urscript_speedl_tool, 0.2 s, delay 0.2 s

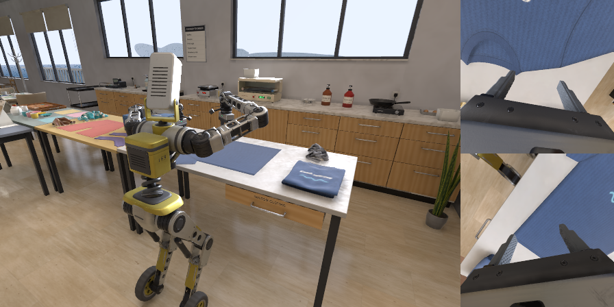R -23 402 1324, 0 100 0, -44 0 90, 86. L -365 516 1643, 0 100 0, -50 0 -87, 86. Base. Camera 1448, 0 37 93, 100 -1 0

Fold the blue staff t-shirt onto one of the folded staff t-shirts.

speedl(in_tool([-0.136, -0.036, 0.078, 0.00, 0.01, 0.67]), a=5) # right
rq_move(74) # right
speedl(in_tool([0.000, 0.000, 0.000, 0.00, 0.00, 0.00]), a=5) # left
rq_move(74) # left
set_base([0.000, 0.000, 0.00])
